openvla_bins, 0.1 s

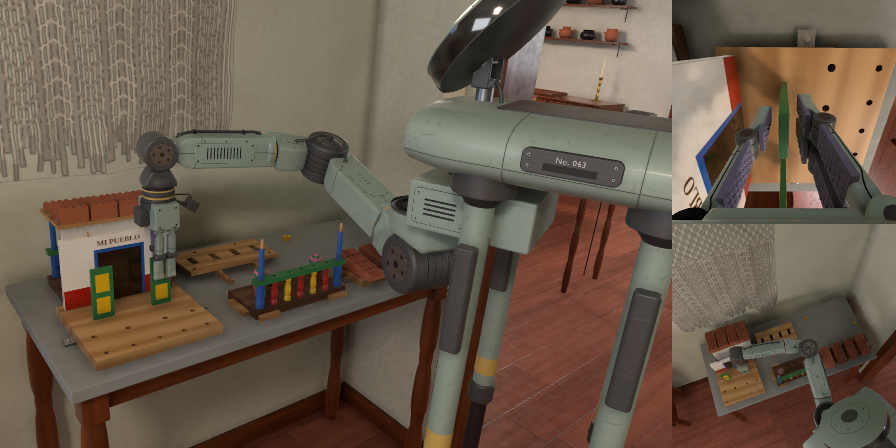R -366 89 1207, -7 94 33, 64 30 -71, 26. Base. Camera 590, 7 -94 -33

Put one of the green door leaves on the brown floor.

128 128 128 128 128 128 0 128 128 128
